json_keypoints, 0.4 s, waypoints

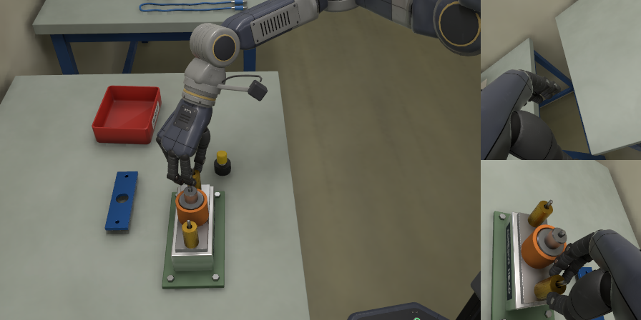R 524 -247 117, 0 -1 -100, 66 75 -1, 16, tips 14 31 124, 24 62 125, 5 61 124, -10 41 56, -22 41 51. L 412 301 276, 0 0 -100, -100 0 0, 96, tips 15 12 123, 21 -106 124, 4 -106 125, -13 -107 122, -28 -104 102. Base. Camera 540 358 760, -12 -69 -71, -98 18 -1
{"right": {"points": [524.2, -245.7, 237.3, 512.3, -260.1, 117.5, 535.9, -233.3, 117.2], "thumb": [14.1, 30.7, 124.3], "index": [24.2, 61.6, 125.1], "middle": [5.4, 61.3, 124.1], "ring": [-9.6, 41.4, 56.4], "little": [-21.6, 41.1, 51.3]}, "left": {"points": [412.3, 301.5, 396.4, 354.4, 301.4, 276.4, 470.4, 301.5, 276.5], "thumb": [15.0, 12.0, 123.1], "index": [21.1, -105.7, 124.2], "middle": [4.0, -106.2, 125.3], "ring": [-12.5, -106.9, 121.5], "little": [-28.2, -104.4, 102.2]}, "base": [0.0, 0.0, 0.000]}

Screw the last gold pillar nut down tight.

{"right": {"points": [525.8, -246.2, 237.6, 515.0, -249.8, 117.7, 534.9, -244.2, 117.6], "thumb": [18.1, 59.3, 112.9], "index": [22.2, 49.4, 120.7], "middle": [5.3, 51.4, 119.9], "ring": [-10.6, 43.4, 55.4], "little": [-21.4, 41.3, 51.0]}, "left": {"points": [412.7, 301.9, 396.4, 354.8, 301.7, 276.4, 470.8, 301.7, 276.4]}, "base": [0.3, 0.0, 0.000]}
